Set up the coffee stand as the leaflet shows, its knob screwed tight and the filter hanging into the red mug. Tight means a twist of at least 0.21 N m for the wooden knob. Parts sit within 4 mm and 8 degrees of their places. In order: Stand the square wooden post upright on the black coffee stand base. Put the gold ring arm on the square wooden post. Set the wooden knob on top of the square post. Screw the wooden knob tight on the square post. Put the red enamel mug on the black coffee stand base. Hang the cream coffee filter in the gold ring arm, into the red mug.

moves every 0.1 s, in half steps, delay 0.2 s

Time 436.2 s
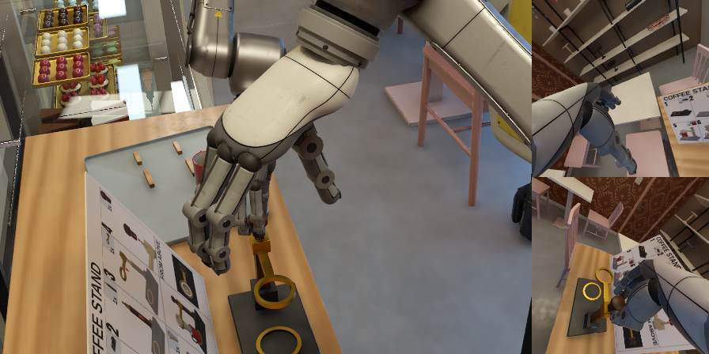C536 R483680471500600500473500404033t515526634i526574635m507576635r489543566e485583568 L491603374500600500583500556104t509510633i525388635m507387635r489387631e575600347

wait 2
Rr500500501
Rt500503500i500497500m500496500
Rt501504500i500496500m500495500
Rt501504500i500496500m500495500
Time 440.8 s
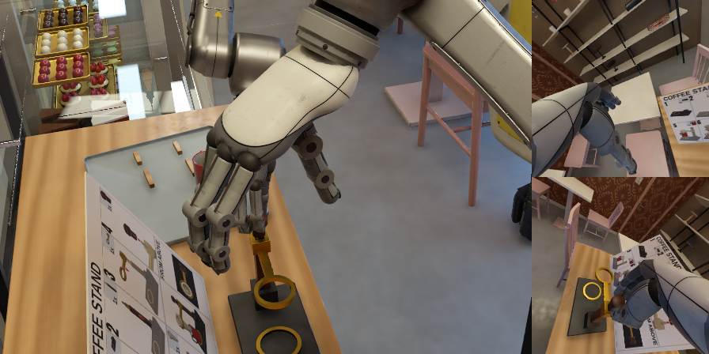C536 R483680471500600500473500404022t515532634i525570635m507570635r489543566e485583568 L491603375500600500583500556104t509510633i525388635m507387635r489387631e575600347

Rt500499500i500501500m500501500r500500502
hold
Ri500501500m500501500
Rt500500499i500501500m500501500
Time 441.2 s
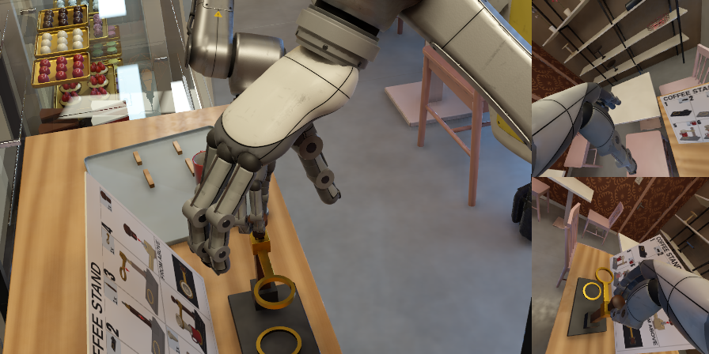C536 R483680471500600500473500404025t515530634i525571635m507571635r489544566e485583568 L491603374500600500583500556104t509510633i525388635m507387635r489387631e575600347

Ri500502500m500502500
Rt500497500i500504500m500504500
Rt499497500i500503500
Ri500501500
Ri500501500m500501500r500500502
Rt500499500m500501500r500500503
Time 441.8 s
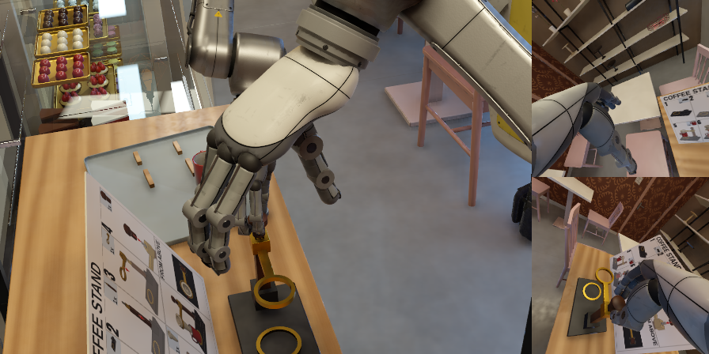C536 R483680471500600500473500404031t515527634i525574635m507575635r489544566e485583568 L491603374500600500583500556104t509510633i525388635m507387635r489387631e575600347

Ri500502501r500500504
Rt500499501
hold
Rt500502501i500497500m500497501r500500501
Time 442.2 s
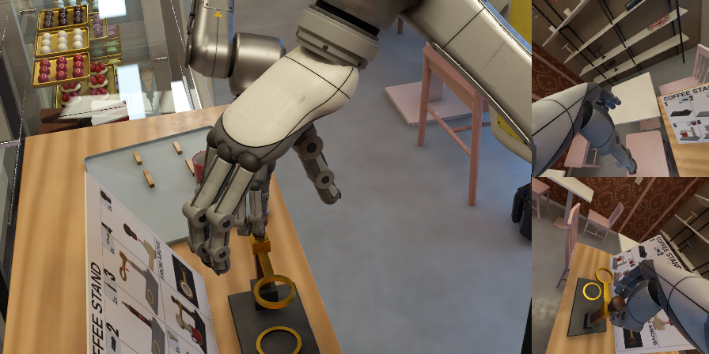C536 R483680471500600500473500404035t514525634i526576636m507576635r489544571e485583568 L491603374500600500583500556104t509510633i525388635m507387635r489387631e575600347

Rt501505500i500494500m500496500
Rt501506500m500495500
Rt500503500i500498500m500498500
Rt501507498i500498499m500497499r500500499
Rt501515496i499494498m500494498r500500497
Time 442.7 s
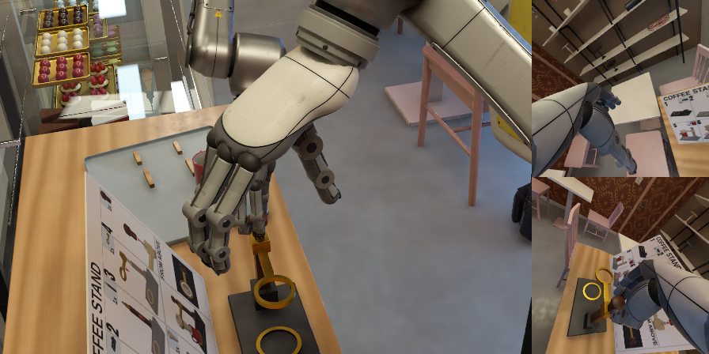C536 R483680471500600500473500404026t515530634i526571635m507572635r489544571e485583568 L491603375500600500583500556104t509510633i525388635m507387635r489387631e575600347

Rt502523493i499490497m499490496
Rt502522493i499490497m499490496r500500497
Rt502523493i499489497m499489496r500500497
Rt502522493r500500497
Rt502521493i498490497r500500497
Rt501520494i498491498m500491497r500501497
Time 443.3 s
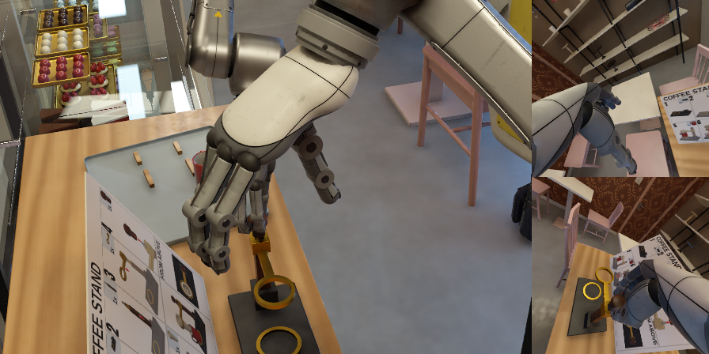C536 R483680471500600500473500404021t516532634i526569635m506570635r489544567e485583568 L491603375500600500583500556104t509510633i525388635m507387635r489387631e575600347

Rt501518495i498492498m500493498r500501497
Rt500509498i499496499m500496499r500500499
Rt500501500i501500500m500500499r500499502
Rt500500499
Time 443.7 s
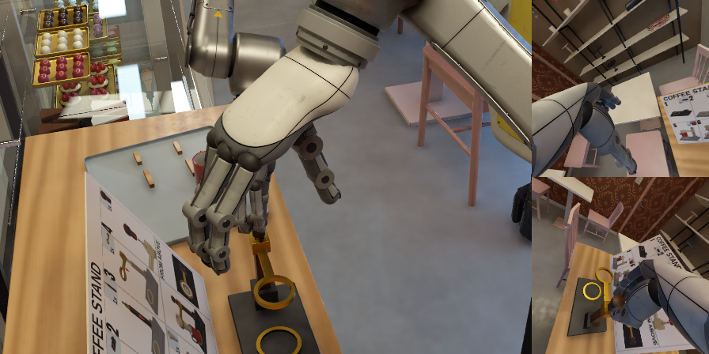C536 R483680471500600500473500404022t515532634i525569635m506570635r489544563e485583568 L491603375500600500583500556104t509510633i525388635m507387635r489387631e575600347

Rt500500499i500501500m500501500
Rt500500499m500501500
Ri500502500m500502500
Rt499496500i500505500m500505500
Rt499495500i500505500r500500503
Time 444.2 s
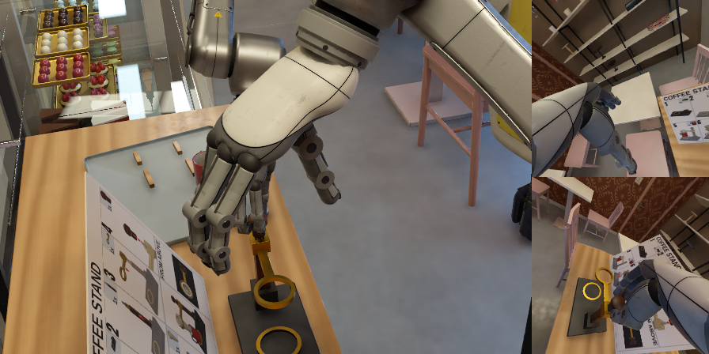C536 R483680471500600500473500404026t515529634i526570635m506571635r489543565e485583568 L491603374500600500583500556104t509510633i525388635m507387635r489387631e575600347

Rr500500504
Rt500498500i500502500m501502500r500500505
hold
Rr500500502
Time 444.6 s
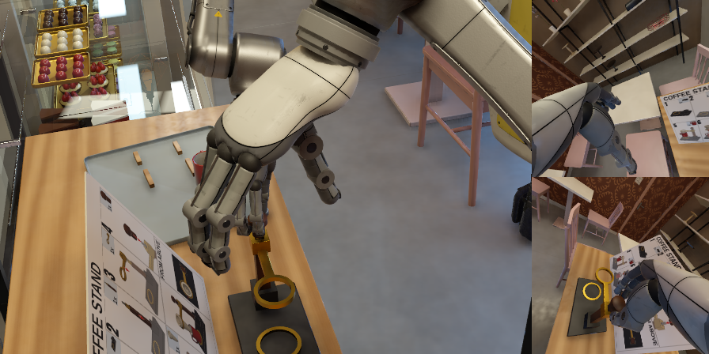C536 R483680471500600500473500404035t514525634i526576635m506576635r489543568e485583568 L491603374500600500583500556104t509510633i525388635m507387635r489387631e575600347

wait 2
Rt500503500i500497500m500497500
Rt501504500i500495500m500496500
hold
Rt500503501i500495500m500496501
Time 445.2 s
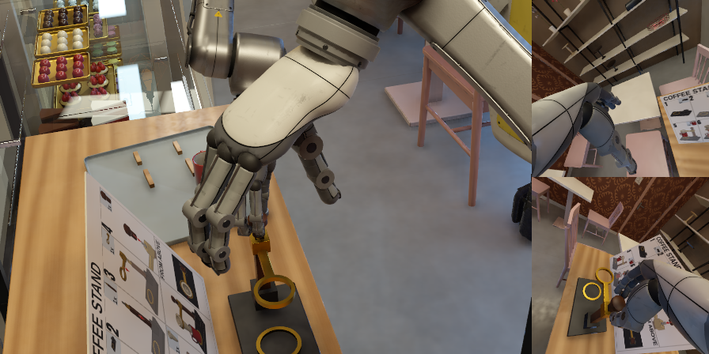C536 R483680471500600500473500404032t515526634i526574635m507575635r489543571e485583568 L491603374500600500583500556104t509510633i525388635m507387635r489387631e575600347

Rt500502501m500496501
Rt500503500m500496500
Rt500504499i499498500m500498499
Rt501513496i499494498m500495497r500500498
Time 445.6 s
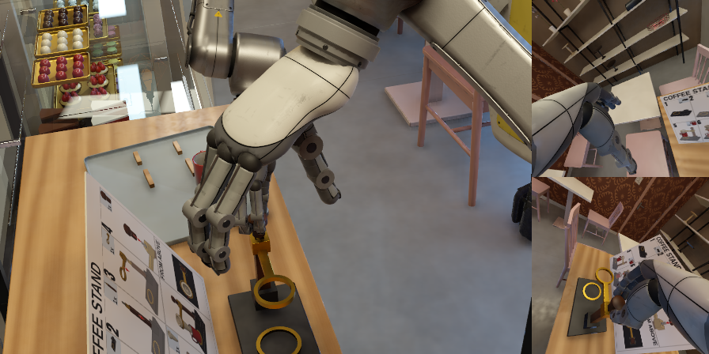C536 R483680471500600500473500404025t515529634i526569636m507570635r489543571e485583568 L491603374500600500583500556104t509510633i525388635m507387635r489387631e575600347

Rt502520494i498490497m499492496r500500497
Rt501518495i499491497r500500497
Rt501515496m499492498r500500497
Rt500512497i499493498m500494498r500500497
Rt500512497m500495499r500500497
Rt500512497i499494498r500501497
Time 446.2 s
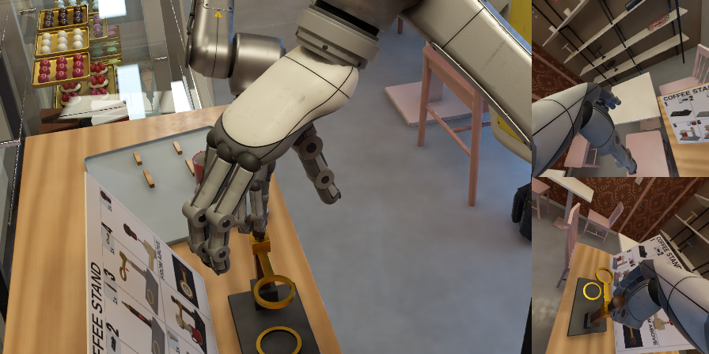C536 R483680471500600500473500404022t515531634i526568635m506569635r489543567e485583568 L491603375500600500583500556104t509510633i525388635m507387635r489387631e575600347

Rt500511497r500501497
Rt500506499i499497499m500498499r500500499
Rt500500501i500499500m500500499r500499502
Rt500499500i500501500m500501500
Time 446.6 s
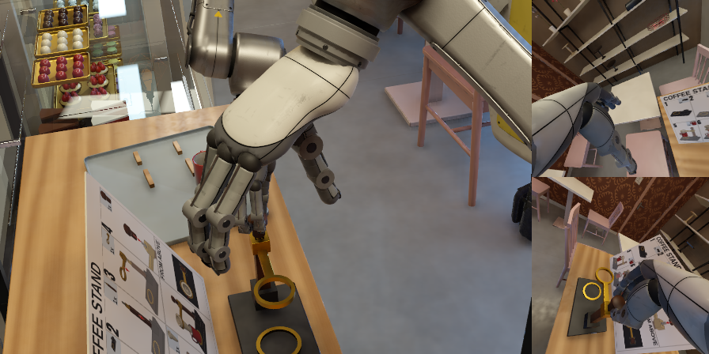C536 R483680471500600500473500404023t515530634i526569635m506570635r489544563e485583568 L491603375500600500583500556104t509510633i525388635m507387635r489387631e575600347

hold
Rt500500499i500501500m500501500
Rt500499500i500501500m500501500
Rt499495500i500505500m500505500
Ri500506500m500505500r500500503
Rt500497500r500500504
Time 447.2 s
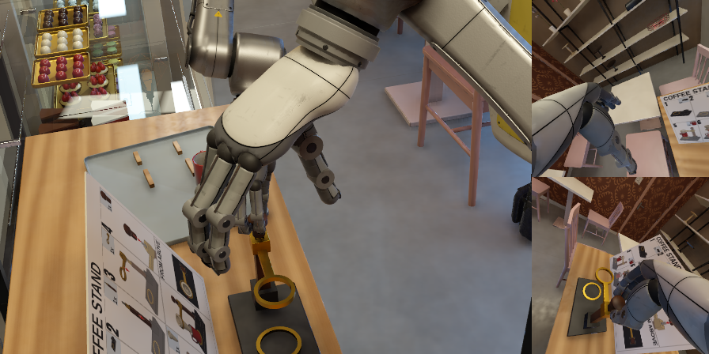C536 R483680471500600500473500404027t515528634i526570635m506571635r489543565e485583568 L491603374500600500583500556104t509510633i525388635m507387635r489387631e575600347

Rr500500504
Rr500500503
hold
hold
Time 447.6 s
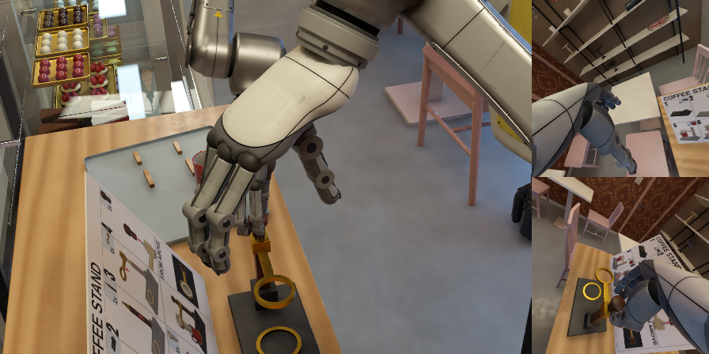C536 R483680471500600500473500404036t514524634i526576635m506576635r489543571e485583568 L491603374500600500583500556104t509510633i525388635m507387635r489387631e575600347

hold
Rt501504500i500497500m500497500
Rt501505500i500495500m500496500
Rt501505500m500496500
Rt501504500i500495500m500496500
Rt500501500i500499500m500499500
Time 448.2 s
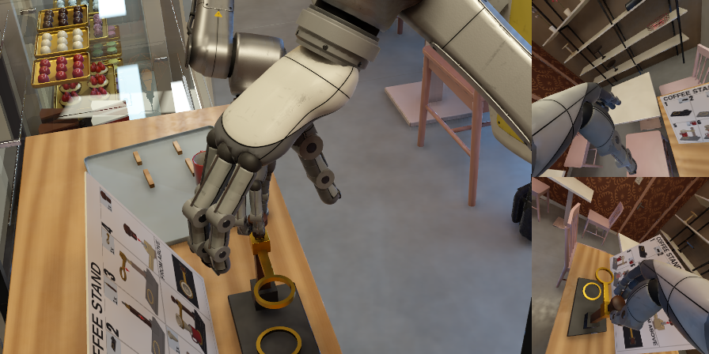C536 R483680471500600500473500404028t515528634i526572635m506573635r489543571e485583568 L491603374500600500583500556104t509510633i525388635m507387635r489387631e575600347

Rt500505498i499498499m500499499
Rt501514496i499495498m500495498r500501497
Rt502522493i498490497m500491496r500500497
Rt502522493m500491496r500500497
Rt502521493i498489497m500490496r500500497
Rt501521493r500500497
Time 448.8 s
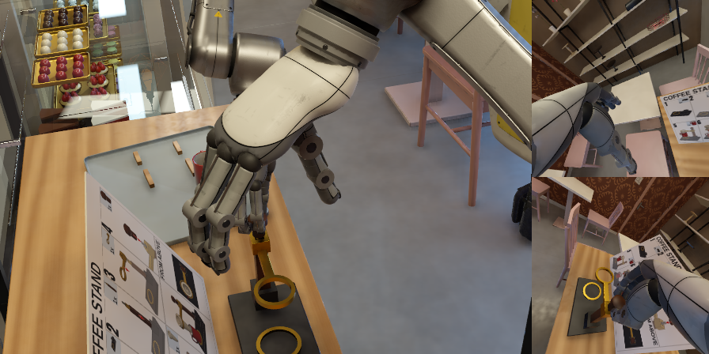C536 R483680471500600500473500404022t516532633i525569635m506570634r489544568e485583568 L491603375500600500583500556104t509510633i525388635m507387635r489387631e575600347

Rt501521493m500491497r500500497
Rt501521493r500501497
Rt501511497i499495498m500495498r500500499
Rt500500499i500500499m500500499r500500502
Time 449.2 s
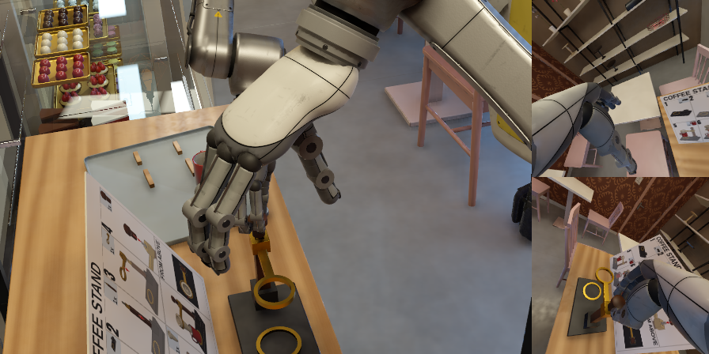C536 R483680471500600500473500404022t516532633i525569635m507570634r489544565e485583568 L491603375500600500583500556104t509510633i525388635m507387635r489387631e575600347

Rt500499500i500501500m500501500
hold
Rt500501500i500501500m500501500
Rt500500499i500501500m500501500
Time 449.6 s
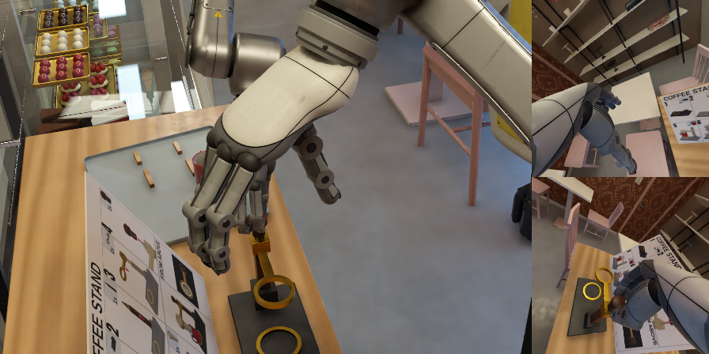C536 R483680471500600500473500404026t515529634i525570635m507571634r489544566e485583568 L491603374500600500583500556104t509510633i525388635m507387635r489387631e575600347

Rt500497500i500504500m500504500
hold
Rm500502500
Ri500502500m500501500r500500502
Rt500499501m500501501r500500504
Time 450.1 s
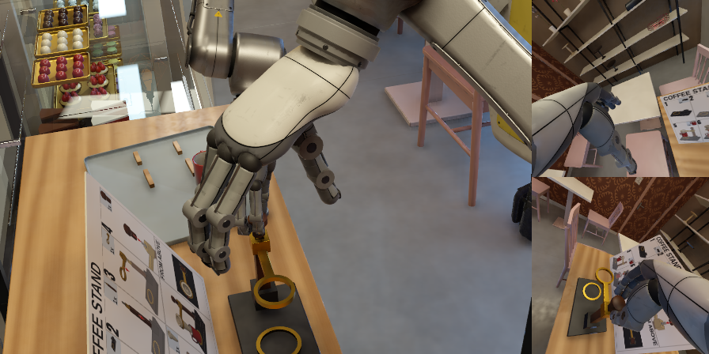C536 R483680471500600500473500404032t515527633i525574635m507575634r489544566e485583568 L491603374500600500583500556104t509510633i525388635m507387635r489387631e575600347

Ri500502501
Rm500501501r500500503
Rt500499500m500501500
Rt501504500i500497500m500497500
Rt501506500i500494500m500495500
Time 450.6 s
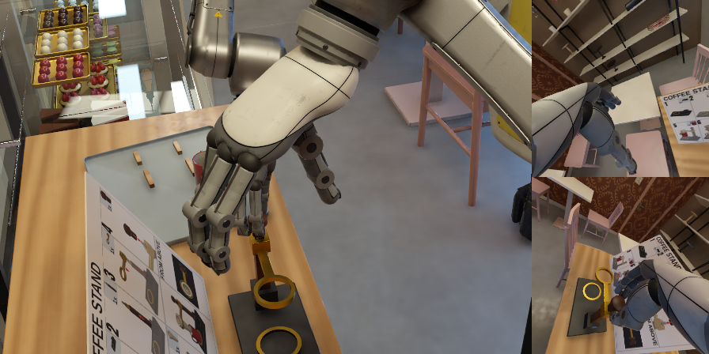C536 R483680471500600500473500404035t514525634i525577636m507576635r489544571e485583568 L491603375500600500583500556104t509510633i525388635m507387635r489387631e575600347

Ri500494500
Rt501504500i500495500m500495500
Rt500505498i500498499m500499499
Rt501514496i499495498m500495498r500500497
Rt502520493i499492497m500492496
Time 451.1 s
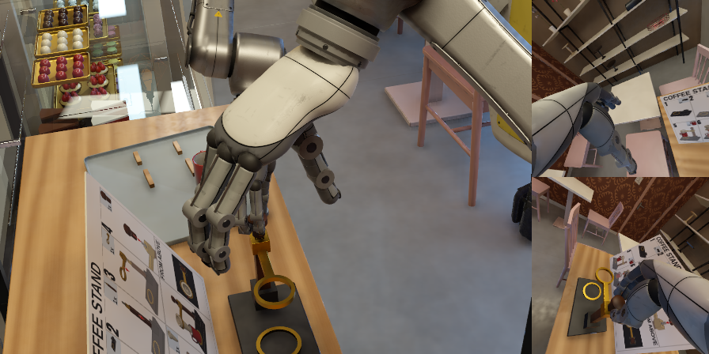C536 R483680471500600500473500404025t515530635i526570636m507571635r489544571e485583568 L491603375500600500583500556104t509510633i525388635m507387635r489387631e575600347

Rt502521493r500500497
Rt502521493i499491497m499491496r500500497
Rt502522493i498490497m499490496r500500497
Rt502522493r500500497
Rt502522493r500501497
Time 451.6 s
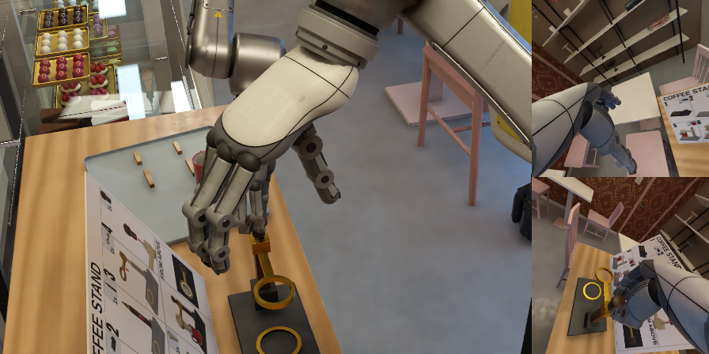C536 R483680471500600500473500404022t516532633i526569635m506570634r489544567e485583568 L491603375500600500583500556104t509510633i525388635m507387635r489387631e575600347

Rt501522493r500501497
Rt501511497i499495499m500495499r500500499
Rt500499500i501500500m500499500r500499502
Ri500501500m500501500
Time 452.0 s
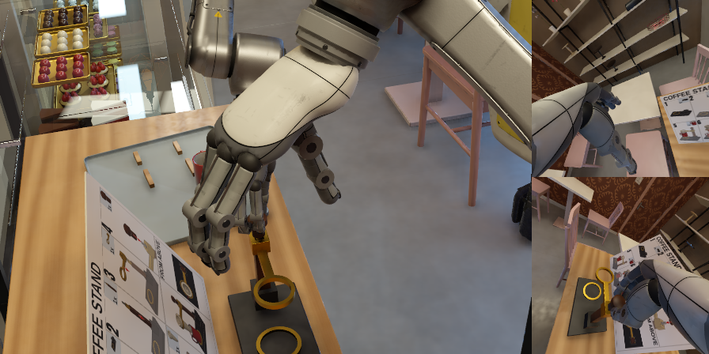C536 R483680471500600500473500404022t516532634i525570635m506570634r489545563e485583568 L491603375500600500583500556104t509510633i525388635m507387635r489387631e575600347

hold
Rt500500499i500501500m500501500
Ri500502500m500502500
Rt500497500i500504500m500504500
Ri500503500
Rm500501500
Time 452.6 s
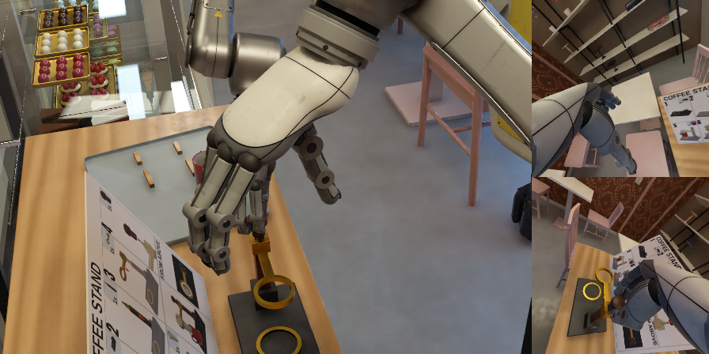C536 R483680471500600500473500404028t515529633i525573635m506573635r489544565e485583568 L491603374500600500583500556104t509510633i525388635m507387635r489387631e575600347

Rt500498500i500501500m500501500r500500502
Ri500502500r500500504
Rm501502500r500500505
Rt500499500
Rr500500502
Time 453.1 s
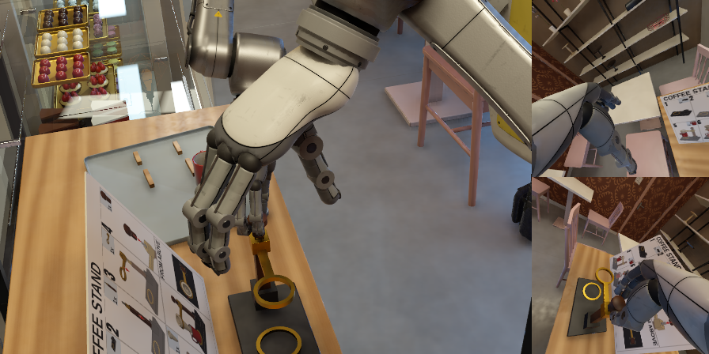C536 R483680471500600500473500404034t515526634i525575635m506576635r489544568e485583568 L491603374500600500583500556104t509510633i525388635m507387635r489387631e575600347

Rt500502501i500498501m500497501r500500501
Rt501504501i500496501m500496501r500500501
Ri500496500m500496500
Rt501505500i500494500m500494500
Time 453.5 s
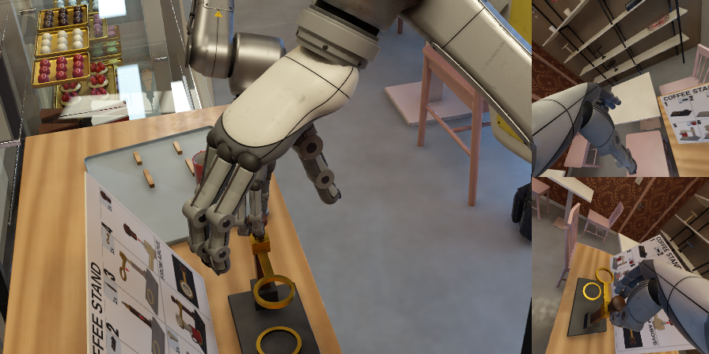C536 R483680471500600500473500404032t515527634i526574636m507574636r489544571e485583568 L491603374500600500583500556104t509510633i525388635m507387635r489387631e575600347

Rt500504499i500496499m500497499
Rt501512497i499494498m500495498r500500498
Rt502519494i499492497m499492496r500500497
Rt501518495r500500497
Rt501515496m499493498r500500497
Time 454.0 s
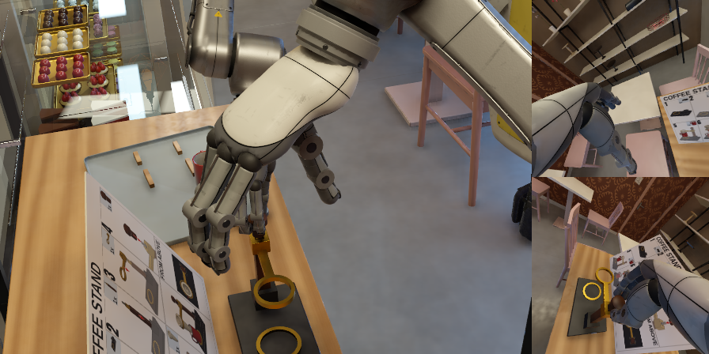C536 R483680471500600500473500404023t515531634i525569635m507571635r489544570e485583568 L491603375500600500583500556104t509510633i525388635m507387635r489387631e575600347

Rt501515496m500493498r500500497
Rt501514496r500500497
Rt501514496i499494499m500494498r500500497
Rt500513496r500501497
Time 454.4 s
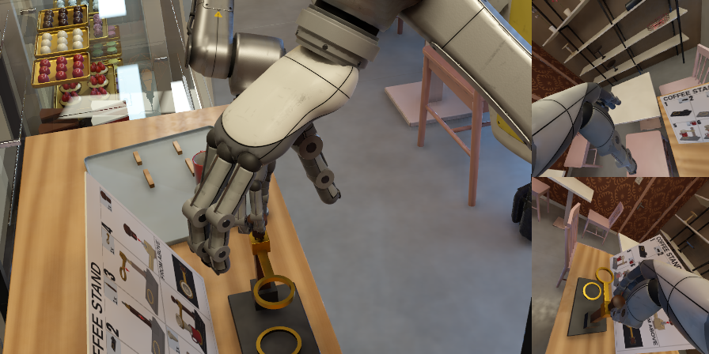C536 R483680471500600500473500404022t515531634i526569635m506570635r489544566e485583568 L491603375500600500583500556104t509510633i525388635m507387635r489387631e575600347

Rt500507498i499497499m500497499r500500499
Rt500500501i500500499m500499500r500500502
Rt500499500i500501500m500501500
Ri500501500
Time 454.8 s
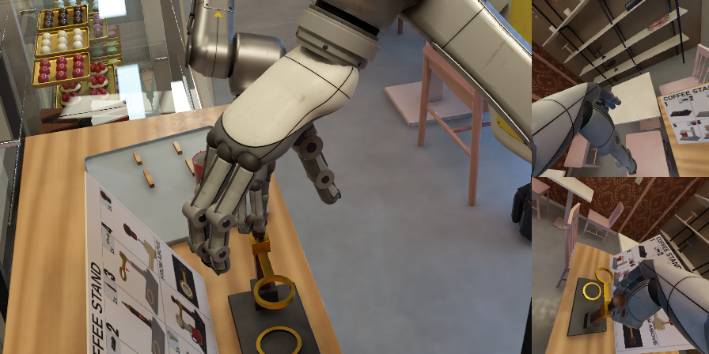C536 R483680471500600500473500404023t515531634i525569635m506570635r489544564e485583568 L491603375500600500583500556104t509510633i525388635m507387635r489387631e575600347

Rt500500499i500501500m500501500
Ri500502500m500502500
Rt499496500i500505500m500505500
Ri500504500m500504500
hold
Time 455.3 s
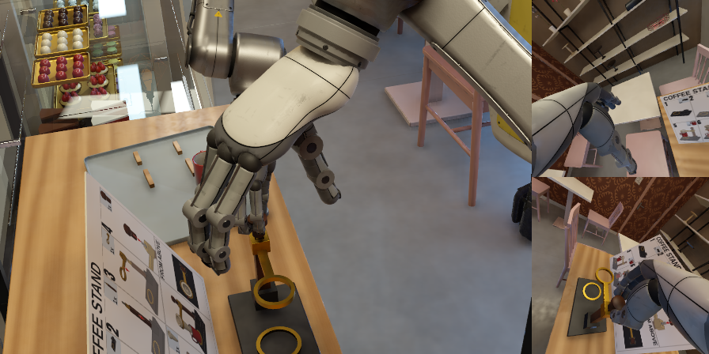C536 R483680471500600500473500404027t515529634i526571635m506572635r489544566e485583568 L491603374500600500583500556104t509510633i525388635m507387635r489387631e575600347

Ri500501500m500501500r500500503
Ri500501500r500499504
Rr500500504
Ri500501500
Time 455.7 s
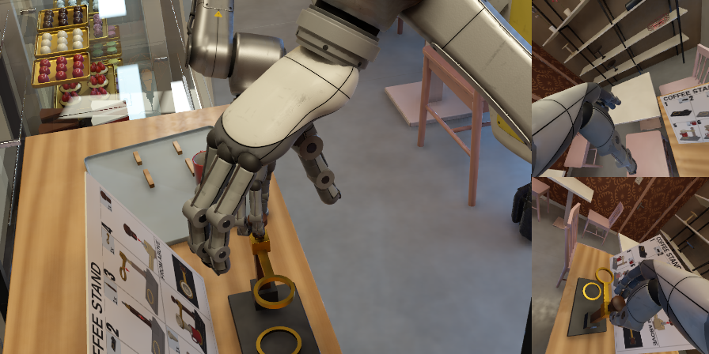C536 R483680471500600500473500404035t514525634i526575635m506576635r489544568e485583568 L491603374500600500583500556104t509510633i525388635m507387635r489387631e575600347

Rr500500502
Rt501504500i500498500m500497500
Rt501505500i500497500m500495500
Rt501505500i500497500
Rt501504500i500497500m500495500
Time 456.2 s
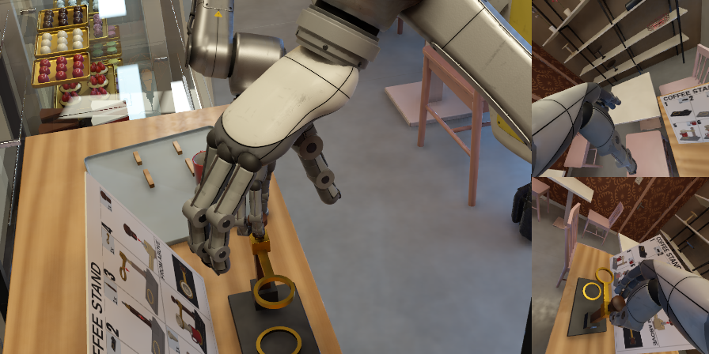C536 R483680471500600500473500404032t515527634i526575635m506575635r489543571e485583568 L491603374500600500583500556104t509510633i525388635m507387635r489387631e575600347

Rt500499500i500497500
Ri500497501m501500500
Rt500504499i499500500m500498499
Rt501514497i499497499m500494498r500500498
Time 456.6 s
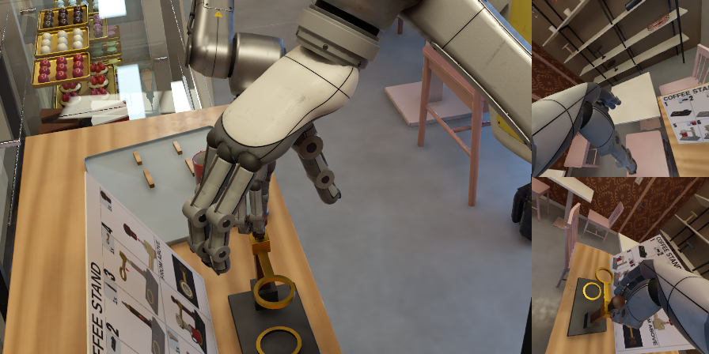C536 R483680471500600500473500404026t515529634i526571635m506570636r489543571e485583568 L491603375500600500583500556104t509510633i525388635m507387635r489387631e575600347

Rt502523493i499493497m499490496r500500497
Rt502521494i499492498r500500497
Rt501516496i500494499m500491497r500500497
Rt500508498i500497499m500496498r500500499
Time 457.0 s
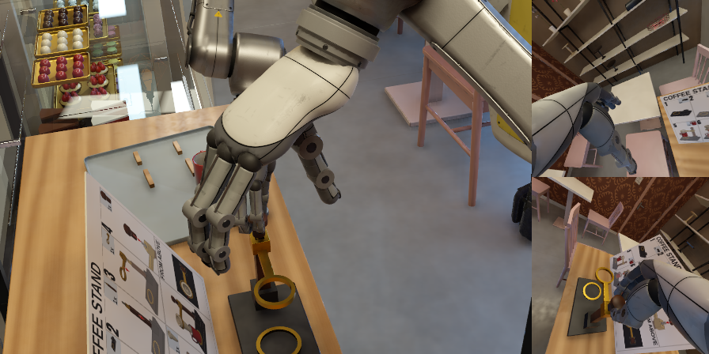C536 R483680471500600500473500404022t516532634i525570635m506570635r489543569e485583568 L491603375500600500583500556104t509510633i525388635m507387635r489387631e575600347

Rt500499500i500500499m501500500r500500502
Ri499501500m500501500r500500502
Rt500499500i499501500m500501500
Ri500502500m500501500
Rt500499500m500502500
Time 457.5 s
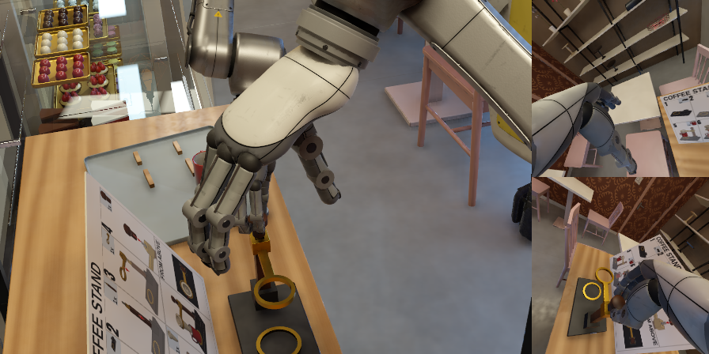C536 R483680471500600500473500404026t515529634i525571635m507571635r489543569e485583568 L491603374500600500583500556104t509510633i525388635m507387635r489387631e575600347

Rt500497500i500504500m500504500
Rt499497499i500502500
hold
Rt500499500i500501501m500502500r500500501
Rt500499501i500502501r500500502
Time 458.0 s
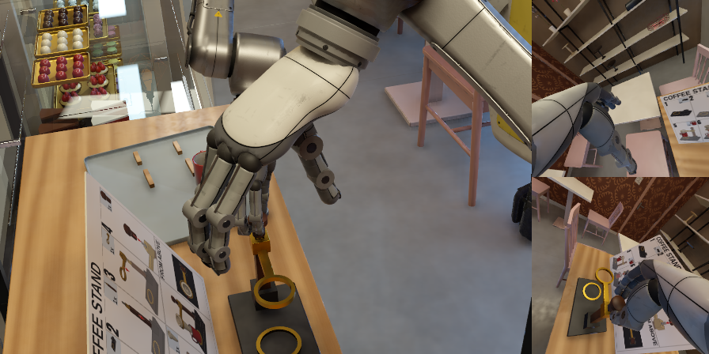C536 R483680471500600500473500404033t515526633i525574635m507575635r489543569e485583568 L491603374500600500583500556104t509510633i525388635m507387635r489387631e575600347

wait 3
Rt501504500i501496500m500497500
Rt501506500i501495500m500495500
Ri500495500
Rt501504500i500496500m500495500
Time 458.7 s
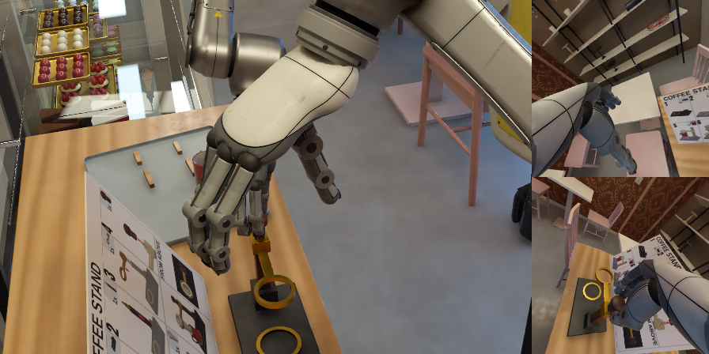C536 R483680471500600500473500404032t515527634i526574636m507575635r489543571e485583568 L491603374500600500583500556104t509510633i525388635m507387635r489387631e575600347

Rt500503499i500499500m500499500
Rt501511497i499496498m500497498r500500498
Rt502519494i498492497m500493497r500500497
Rt502520493i499491497m500492496r500500497
Rt502521493i499490497m500491497r500500497
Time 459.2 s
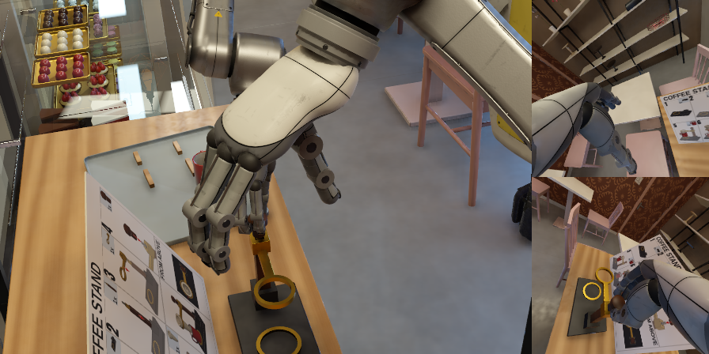C536 R483680471500600500473500404023t515531634i525570635m507571634r489543570e485583568 L491603375500600500583500556104t509510633i525388635m507387635r489387631e575600347

Rt502521493r500500497
Rt502522493i498489497m499490497r500500497
Rt502522493r500500497
Rt502521493r500501497
Rt501511497i499495499m500496498r500500499
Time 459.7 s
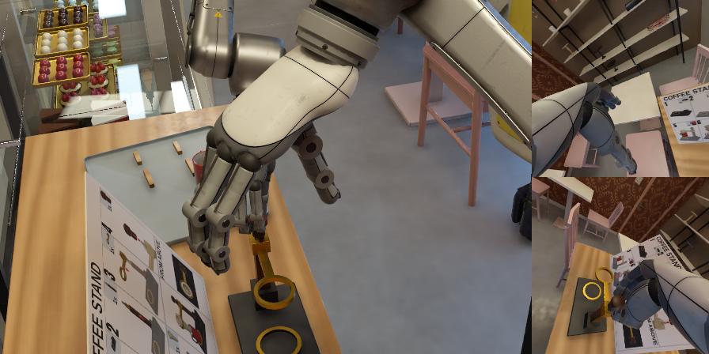C536 R483680471500600500473500404022t516532634i526569635m507570635r489543565e485583568 L491603375500600500583500556104t509510633i525388635m507387635r489387631e575600347

Rt500501500i501500500m501500500r500500502
Rt500499500i500501500m501501500
Rm500501500
Ri500501500m500501500
Rt500500499i500502500m500502500
Rt500497500i500504500m500504500
